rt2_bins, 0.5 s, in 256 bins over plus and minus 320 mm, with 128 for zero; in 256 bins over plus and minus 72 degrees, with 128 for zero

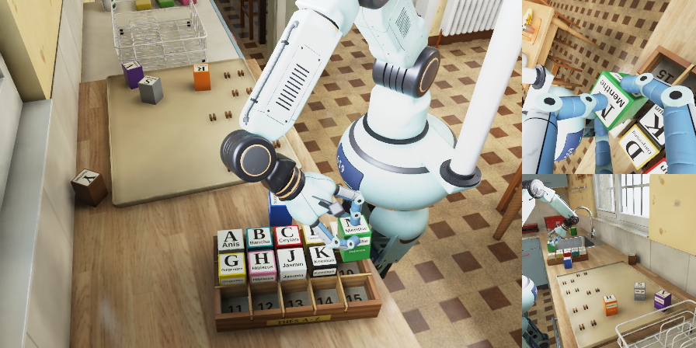R 274 333 157, -71 22 -67, 68 -4 -74, 31, tips 0 -10 138, 30 5 144, -30 5 144. Base. Camera 577 780 764, -21 -70 -68, -96 28 0

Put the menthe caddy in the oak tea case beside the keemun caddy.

0 128 128 120 129 132 129 226 128 128 128 128 128 128 128 128 128 128 128 128
